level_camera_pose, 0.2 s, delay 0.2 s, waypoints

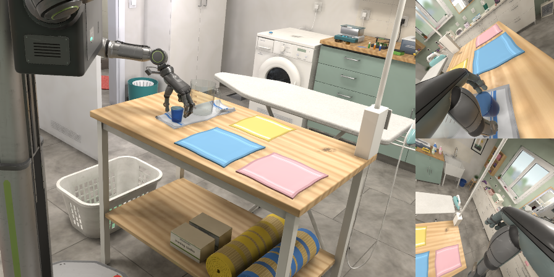R 243 -79 1460, 0 100 0, 100 0 7, 114, tips 18 -13 147, 25 124 148, 5 125 149, -15 125 145, -33 123 122. L -84 708 1862, 0 100 0, -88 0 47, 80, tips 17 -7 148, 28 -105 149, 7 -105 149, -12 -48 78, -25 -47 71. Camera 1618, 3 41 91, 100 -7 0
R561480615500600500600500507114t500500500i500500500m500500500r500500500l500500500 L479677715500600500412500547080t500500500i500500500m500500500r500500500l500500500

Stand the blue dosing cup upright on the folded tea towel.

L479659715501600500411501546079m500499500
